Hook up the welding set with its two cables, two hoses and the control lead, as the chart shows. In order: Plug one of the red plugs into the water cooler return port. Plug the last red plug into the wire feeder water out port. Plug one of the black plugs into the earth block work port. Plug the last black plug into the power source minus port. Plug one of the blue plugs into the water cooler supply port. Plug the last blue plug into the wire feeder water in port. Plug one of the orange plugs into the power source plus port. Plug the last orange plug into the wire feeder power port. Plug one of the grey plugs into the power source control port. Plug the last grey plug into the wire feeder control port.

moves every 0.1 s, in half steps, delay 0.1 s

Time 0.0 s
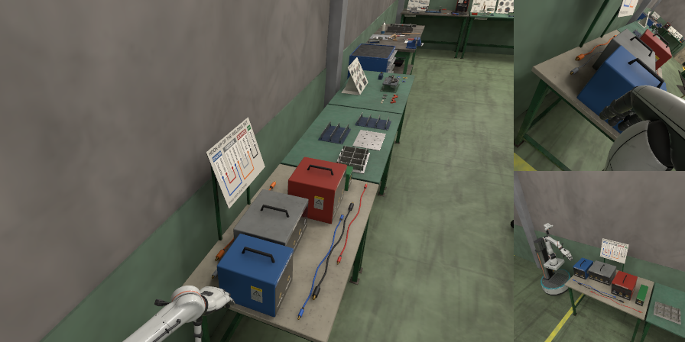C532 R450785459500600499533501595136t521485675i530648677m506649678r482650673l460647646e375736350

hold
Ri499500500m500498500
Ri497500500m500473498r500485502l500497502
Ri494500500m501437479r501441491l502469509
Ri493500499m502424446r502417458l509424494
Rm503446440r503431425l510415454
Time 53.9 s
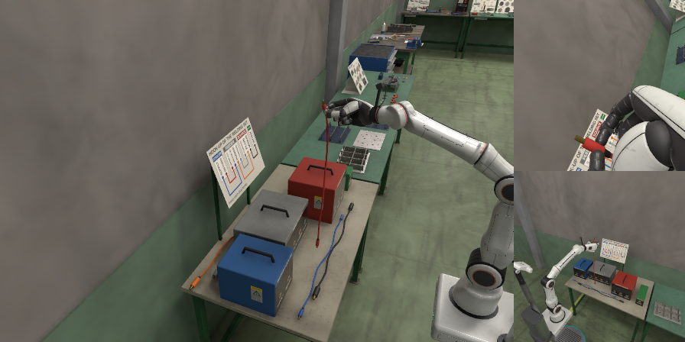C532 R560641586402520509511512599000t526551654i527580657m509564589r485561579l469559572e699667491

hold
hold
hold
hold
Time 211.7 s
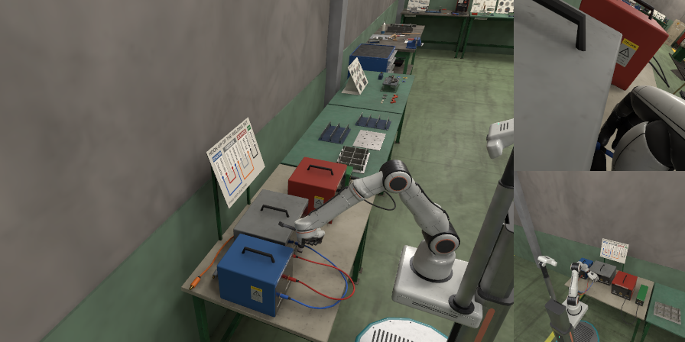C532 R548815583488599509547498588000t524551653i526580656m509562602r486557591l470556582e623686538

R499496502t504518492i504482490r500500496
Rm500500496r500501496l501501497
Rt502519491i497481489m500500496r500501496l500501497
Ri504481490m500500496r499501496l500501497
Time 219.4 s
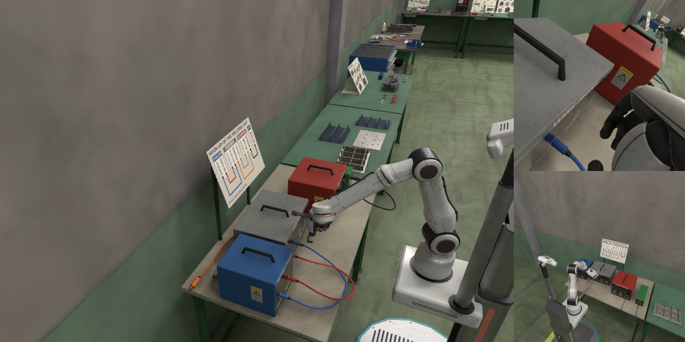C532 R556791579488599504520499598022t523536655i524598657m509562606r486557594l470555585e646673535

R525446489497464501500
R520444496498462499500
R515444507496462498500
R503450517496464498500
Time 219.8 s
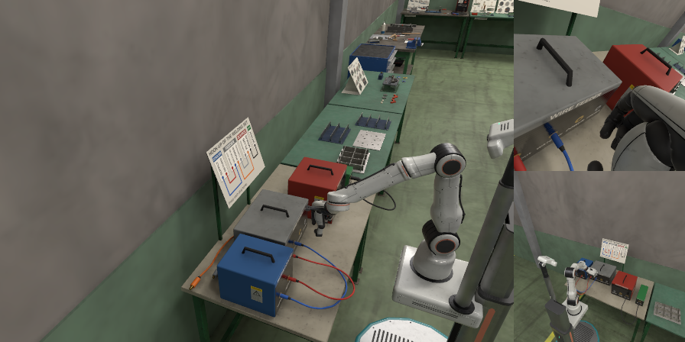C532 R560779577488599499491500600023t523536655i524598657m509562606r486557594l470555585e665668534

R495458526498464499500
R487470529498462499500
R483474534497462501500
R481478538497464501500
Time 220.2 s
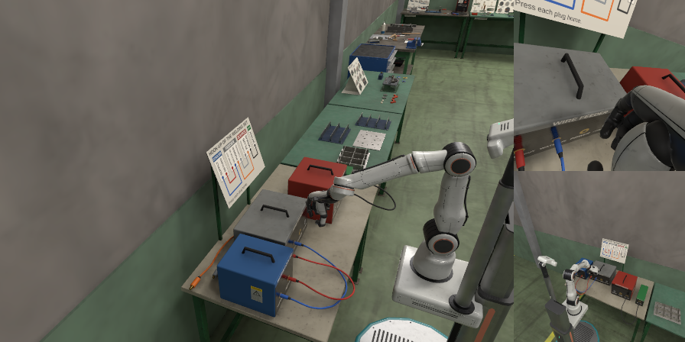C532 R558771582491599493463503593023t523536655i524598657m509562606r486557594l470555585e674667534

R480480539498464499500
R478482539498462499500
R478484539497462501500
R478484539497464501500
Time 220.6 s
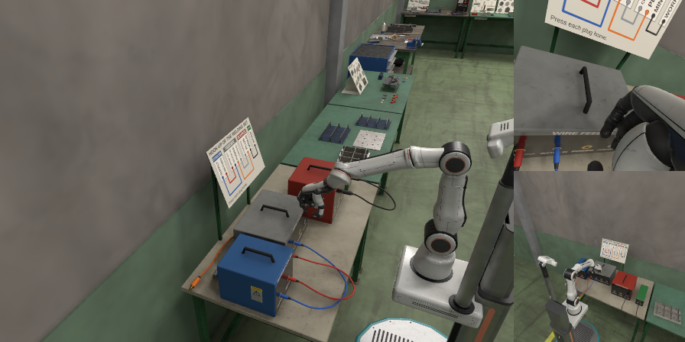C532 R554768590495599489438506579023t523536655i524598657m509562606r486557594l470555585e672667535

R478482539497464501500
R477482536497462501500
R477482536497462501500
R477484538497464501500
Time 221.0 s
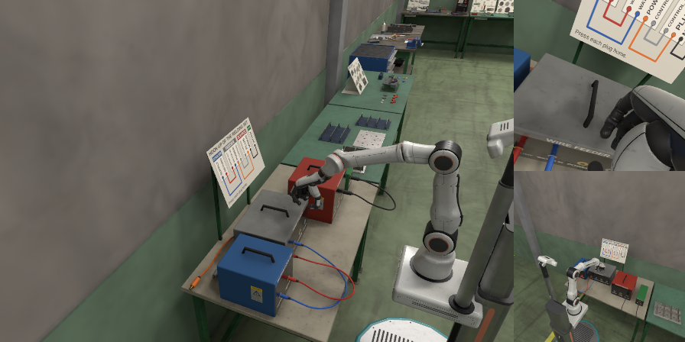C532 R549764598499599486419508558023t523536655i524598657m509562606r486557594l470555585e666668540

R479484537497464501500
R480484535496462500500
R477484536496462500500
R477484536496464500500
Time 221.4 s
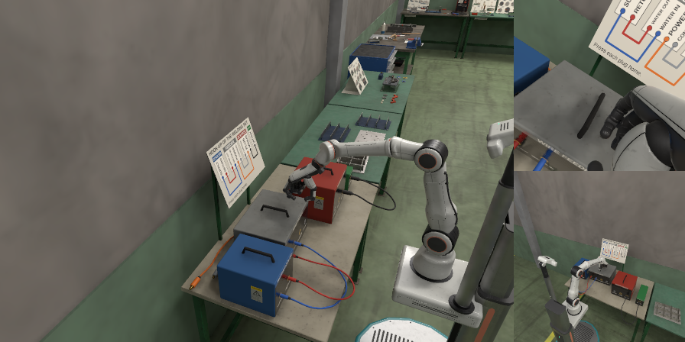C532 R544760606504599485406509532023t523536655i524598657m509562606r486557594l470555585e657671548

R478484534496464500500
R482484531496464500500
R482486529497468501500
R487488525497474501500
